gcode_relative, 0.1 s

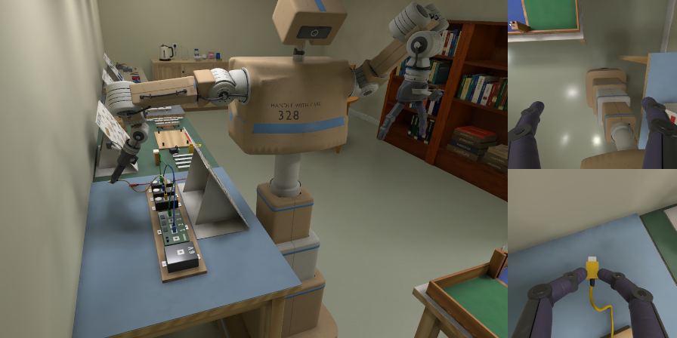R -234 -643 87, -20 -47 -86, -92 38 1, 13, tips 0 -15 146, 0 14 147. L 380 152 417, 0 0 -100, 0 -100 0, 126, tips 0 75 146, 0 -74 147. Base. Camera 1051 -572 705, -84 34 -43, 36 93 4

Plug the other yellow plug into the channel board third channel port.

T1 G91 G1 X11.0 Y3.6 Z3.4 A1.7 B-0.6 C3.1 S0.1
T1 M100 (index) 0.0 -1.0 -0.5
